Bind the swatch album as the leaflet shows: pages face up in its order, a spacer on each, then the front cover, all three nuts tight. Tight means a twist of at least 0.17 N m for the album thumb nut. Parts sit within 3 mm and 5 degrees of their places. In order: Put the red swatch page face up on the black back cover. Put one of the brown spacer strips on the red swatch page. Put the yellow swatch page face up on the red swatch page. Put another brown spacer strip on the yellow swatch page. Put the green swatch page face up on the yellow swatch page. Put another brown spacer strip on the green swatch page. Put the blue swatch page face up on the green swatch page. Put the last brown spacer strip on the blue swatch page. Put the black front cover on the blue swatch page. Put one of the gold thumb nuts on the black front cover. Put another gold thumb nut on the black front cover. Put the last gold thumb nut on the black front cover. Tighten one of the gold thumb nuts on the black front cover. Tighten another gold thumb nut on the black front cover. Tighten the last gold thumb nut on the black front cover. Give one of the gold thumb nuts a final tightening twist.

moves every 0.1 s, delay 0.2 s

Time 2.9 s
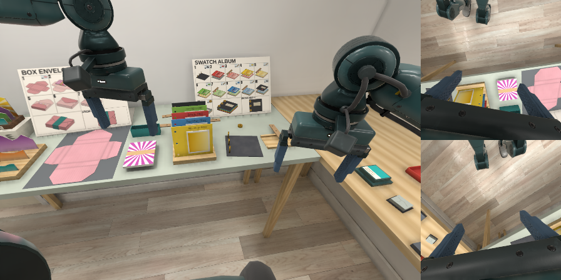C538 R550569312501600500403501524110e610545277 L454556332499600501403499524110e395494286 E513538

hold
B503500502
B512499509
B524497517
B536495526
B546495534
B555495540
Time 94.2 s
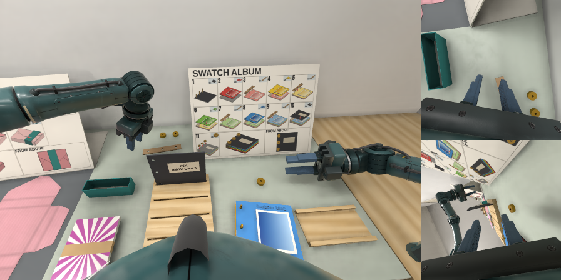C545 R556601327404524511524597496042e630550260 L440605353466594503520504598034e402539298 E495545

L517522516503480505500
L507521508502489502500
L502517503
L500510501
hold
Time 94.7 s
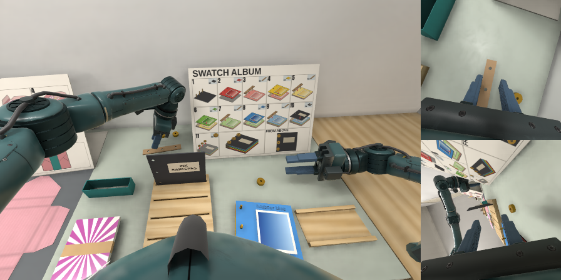C545 R556601327404524511524597497042e630550260 L450615362459591491479500598034e430548308 E495545

hold
L502503498501501500500
L504506497
L503509497
L501509499
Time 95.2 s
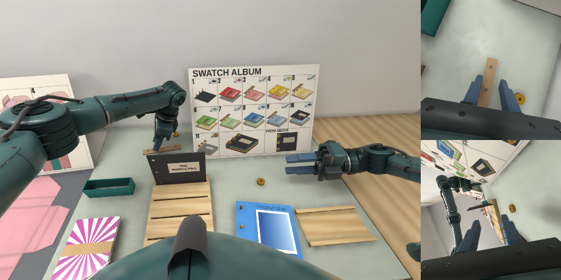C545 R556601327404524511524597497042e630550260 L450617361459591493480499598034e429549307 E495545

L500508499
L500506499
hold
L500501500
L500500500500500500466
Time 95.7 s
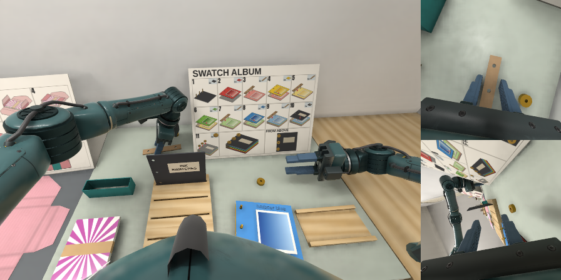C545 R556601327404524511524597497042e630550260 L451620361459591493480499598034e430551307 E495545

hold
hold
hold
hold
hold
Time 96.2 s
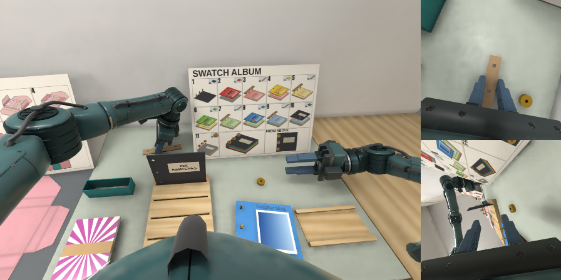C545 R556601327404524511524597497042e630550260 L451620361459591493480499598023e430551307 E495545

L500493501
L501483501e499488502
L501469500501500500500e492480501
L500458498503500501500e488476501
L499449498505500501500e485472500
L499445498506500500500
L500445497506500500500
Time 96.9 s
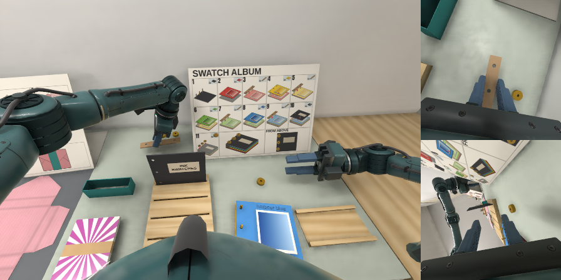C545 R556601327404524511524597497042e630550260 L451606360458591496480495598023e425541307 E495545

L500446497506500501500
L499453499505500501500e494467495
L499459500505500501500e497467495
L500472500e499476495
L501484499502500500500e500485497
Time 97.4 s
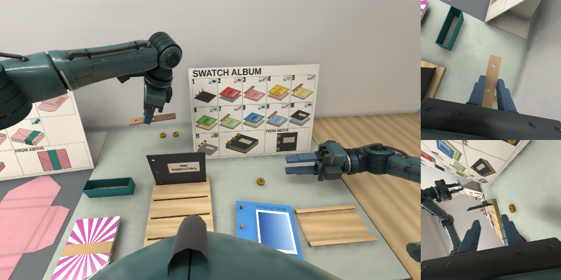C545 R556601327404524511524597497042e630550260 L451579360458590506481484597023e420525305 E495545

L501493500
hold
L500500500
hold
B498500500
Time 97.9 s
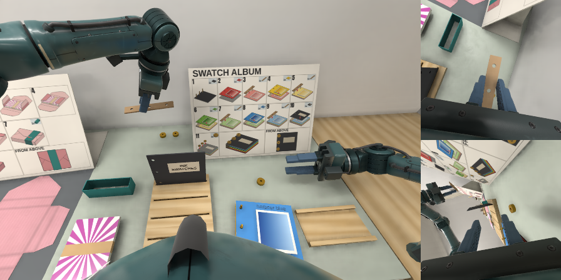C545 R556601327404524511524597497042e630550260 L451573359458590508481482596023e420521304 E495545

B490500500
B476500500
B461500499
B449500499
B444500499
B445500500
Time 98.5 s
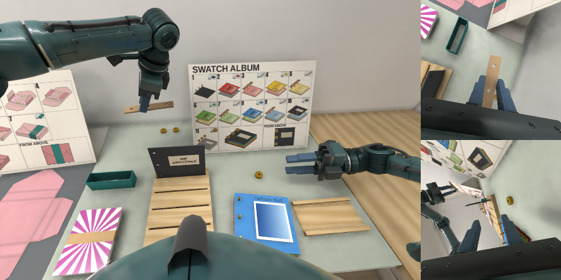C545 R556601327404524511524597496042e630550257 L451573359458590508481482596023e420521301 E495545

B453500500
B467500500
B485500499
hold
hold
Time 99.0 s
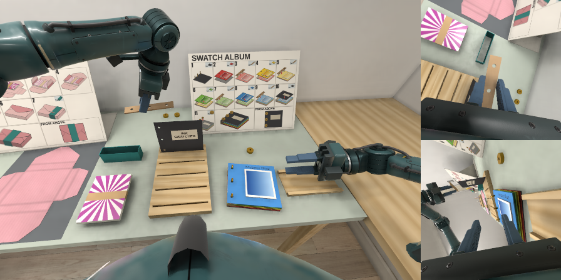C544 R556601327404524511524597497042e630550261 L451572360458590509481481596023e419521305 E495545

hold
hold
hold
hold
L505500498499504500500
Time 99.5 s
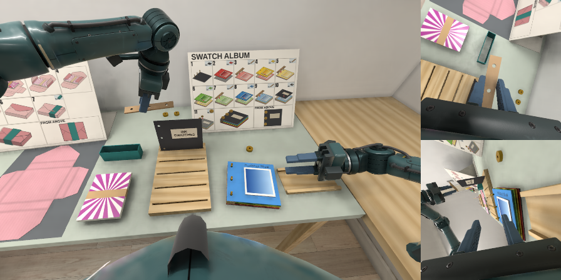C545 R556601327404524511524597497042e630550260 L451573359458590508481482596023e419521304 E495545

L511501495498510499500
L522501490497520498500
L532502485496528498500
L544503480495537498500
L554504478494543497500e508498502
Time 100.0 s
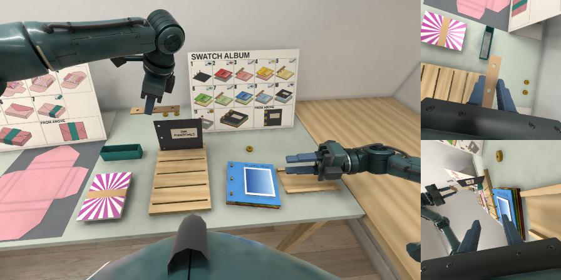C545 R556601327404524511524597497042e630550260 L457573357461591514500485599023e419521304 E495545

L556503477494545498500e513497503
L556502477495545499500e516498504
L555502476498545501500
L554503476500545503500
L554504476502545504500
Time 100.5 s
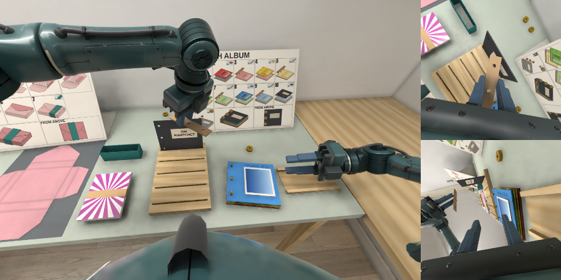C545 R556601327404524511524597497042e630550260 L488575343482594530575493565023e426520306 E495545

L551505478503543504500
L544511480504537504500e521502503
L535519484503529503500e518506503
L523531489502519502500e513512503
L513541494501511501500
